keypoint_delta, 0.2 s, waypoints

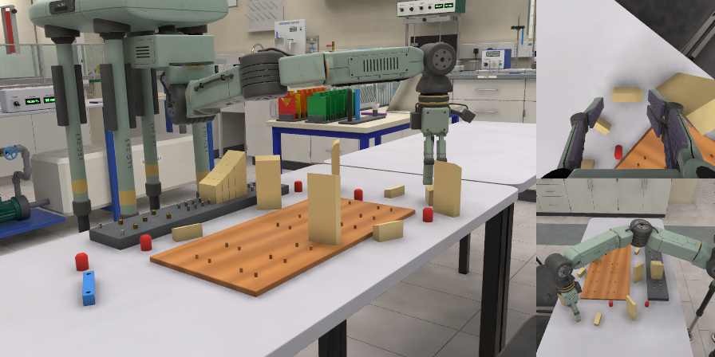R 350 265 1181, 0 100 0, -13 0 -99, 69. Base. Camera 1081, -1 22 98, 100 4 0

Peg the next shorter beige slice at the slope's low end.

R500505500 B500500500
